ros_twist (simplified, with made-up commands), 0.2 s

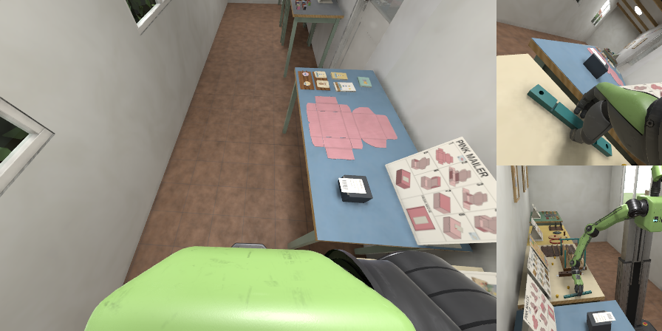R 104 -561 818, 11 -15 -98, 99 13 9, 31, tips 14 24 125, 24 70 126, 6 70 125, -10 40 66. Base. Camera 117 3 1625, 51 2 -86, 3 -100 0

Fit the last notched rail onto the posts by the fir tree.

twist: {linear: {x: 0.000, y: 0.000, z: 0.000}, angular: {x: 0.00, y: 0.00, z: 0.00}}
gripper: {position: 0.025}
thumb: {thumb_x: 0.003, thumb_y: 0.036, thumb_z: -0.002}
index: {index_x: 0.000, index_y: -0.030, index_z: 0.000}
middle: {middle_x: 0.000, middle_y: -0.025, middle_z: 0.000}
ring: {ring_x: 0.000, ring_y: 0.000, ring_z: 0.000}
cmd_vel: {linear: {x: 0.000, y: 0.000}, angular: {z: 0.00}}
